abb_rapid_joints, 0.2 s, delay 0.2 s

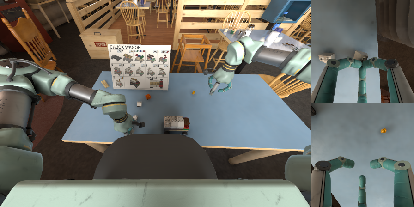R joints 102 51 -107 88 -112 98 -131, 535 -346 849, 0 0 -100, 73 -69 0, 40, tips 0 -28 133, 24 14 133, -25 14 133. L joints 93 35 -115 137 -131 86 -84, 326 144 755, 0 0 -100, -95 -30 0, 4, tips 0 10 132, 9 -5 132, -8 -5 132. Torso joints 254. Base. Head 0 52. Camera 101 -1 1282, 62 0 -79, 0 -100 0
T_ROB_R: MoveAbsJ [101.9,50.9,-107.4,88.4,-112.5,98.3,-130.9], vmax, fine, tool0;
T_ROB_R: g_MoveTo 40.3;
T_ROB_R: Set_thumb [0.0,-28.4,133.3];
T_ROB_R: Set_index [24.0,13.9,132.9];
T_ROB_R: Set_middle [-24.6,14.1,132.9];
T_ROB_L: MoveAbsJ [93.4,35.4,-115.2,137.1,-131.1,86.2,-83.7], vmax, fine, tool0;
T_ROB_L: g_MoveTo 3.8;
T_ROB_L: Set_thumb [0.0,9.5,132.5];
T_ROB_L: Set_index [9.0,-5.4,132.5];
T_ROB_L: Set_middle [-8.4,-4.9,132.1];
Set_torso [253.5];
Set_base [0.0,0.0,0.0];
Set_head [0.0,51.6];

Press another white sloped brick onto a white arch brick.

T_ROB_R: Set_thumb [0.0,-27.9,133.4];
T_ROB_R: Set_index [24.2,13.8,132.8];
T_ROB_R: Set_middle [-23.9,13.8,133.2];
T_ROB_L: MoveAbsJ [99.2,36.9,-110.1,138.7,-122.3,88.8,-84.2], vmax, fine, tool0;
T_ROB_L: g_MoveTo 0.0;
T_ROB_L: Set_thumb [0.0,0.5,125.5];
T_ROB_L: Set_index [-2.5,2.2,123.0];
T_ROB_L: Set_middle [2.6,2.1,123.1];
Set_head [0.1,51.6];
